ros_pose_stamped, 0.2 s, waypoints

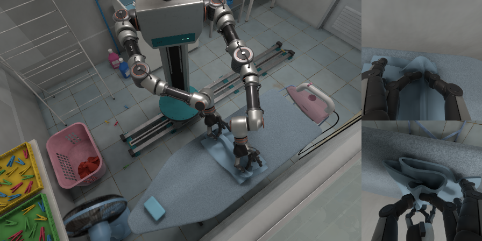R 714 152 925, 59 20 -78, -55 81 -21, 0, tips 0 -16 144, 23 82 143, 0 1 139, -23 78 145. L 907 244 931, 68 8 -73, 34 -92 21, 1, tips 0 12 143, 23 -78 145, 0 -6 141, -23 -84 142. Base. Camera 1125 -37 1913, -48 1 -88, 13 99 -7
right_pose: {position: {x: 0.7140, y: 0.1521, z: 0.9250}, orientation: {x: -0.312, y: 0.891, z: -0.002, w: 0.331}}
right_gripper: {position: 0.0000}
right_thumb: {thumb_x: 0.0000, thumb_y: -0.0164, thumb_z: 0.1443}
right_index: {index_x: 0.0230, index_y: 0.0818, index_z: 0.1430}
right_middle: {middle_x: 0.0000, middle_y: 0.0012, middle_z: 0.1388}
right_ring: {ring_x: -0.0230, ring_y: 0.0775, ring_z: 0.1451}
left_pose: {position: {x: 0.9071, y: 0.2440, z: 0.9314}, orientation: {x: 0.908, y: 0.201, z: 0.366, w: 0.035}}
left_gripper: {position: 0.0007}
left_thumb: {thumb_x: 0.0000, thumb_y: 0.0122, thumb_z: 0.1432}
left_index: {index_x: 0.0230, index_y: -0.0779, index_z: 0.1452}
left_middle: {middle_x: 0.0000, middle_y: -0.0062, middle_z: 0.1413}
left_ring: {ring_x: -0.0230, ring_y: -0.0844, ring_z: 0.1415}
base: {forward: 0.0000, left: 0.0000, turn_left: 0.000}

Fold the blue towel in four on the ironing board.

right_pose: {position: {x: 0.7159, y: 0.1520, z: 0.9222}, orientation: {x: -0.311, y: 0.887, z: -0.007, w: 0.341}}
right_thumb: {thumb_x: 0.0000, thumb_y: 0.0130, thumb_z: 0.1280}
right_index: {index_x: 0.0230, index_y: 0.0783, index_z: 0.1444}
right_middle: {middle_x: 0.0000, middle_y: -0.0254, middle_z: 0.1220}
right_ring: {ring_x: -0.0230, ring_y: 0.0793, ring_z: 0.1443}
left_pose: {position: {x: 0.8849, y: 0.2473, z: 0.9447}, orientation: {x: 0.907, y: 0.199, z: 0.369, w: 0.041}}
left_gripper: {position: 0.0000}
left_thumb: {thumb_x: 0.0000, thumb_y: -0.0144, thumb_z: 0.1280}
left_index: {index_x: 0.0230, index_y: -0.0780, index_z: 0.1445}
left_middle: {middle_x: 0.0000, middle_y: 0.0252, middle_z: 0.1208}
left_ring: {ring_x: -0.0230, ring_y: -0.0775, ring_z: 0.1450}
base: {forward: 0.0001, left: -0.0003, turn_left: 0.000}
